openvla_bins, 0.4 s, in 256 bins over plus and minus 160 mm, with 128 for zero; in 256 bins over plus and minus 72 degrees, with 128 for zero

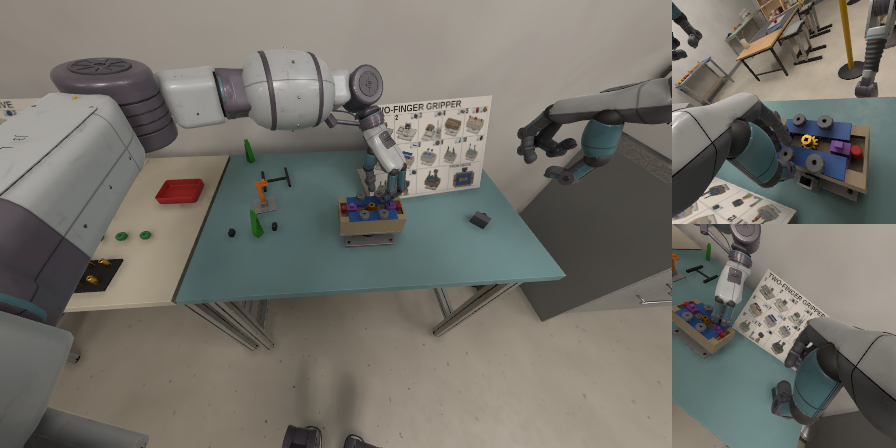R 382 -103 423, 0 63 78, -26 -75 61, 13, tips 24 34 133, 26 82 135, 9 54 93. L 122 -94 630, -1 64 77, -71 -54 44, 26, tips 22 -34 153, 34 -80 154, 9 -81 155. Base. Head 11 51. Camera 562, 0 -63 -77

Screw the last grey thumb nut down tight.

128 128 128 128 128 128 30 128 128 128 128 128 128 128 128 128 127 128 127 127 90 82 57 128 128 128 128 128 128 128 128 128 128 128 128 128 128
